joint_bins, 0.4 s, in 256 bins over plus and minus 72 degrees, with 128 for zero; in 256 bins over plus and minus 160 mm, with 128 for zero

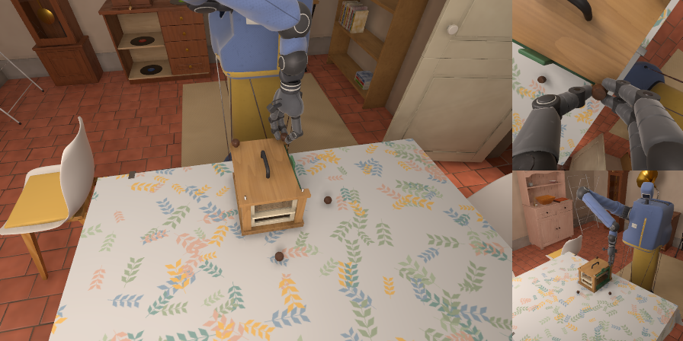R joints 120 19 -121 125 -58 12 -15, 599 -12 197, 0 -1 -100, -89 -45 1, 13, tips 0 -19 176, 15 17 178, -15 16 178. Torso joints 669. Base. Camera 1288 -224 785, -67 11 -73, 16 99 0

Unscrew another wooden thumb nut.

132 126 123 128 133 129 56 0 128 128 128 128 128 128 128 128 128 129 128 128 128
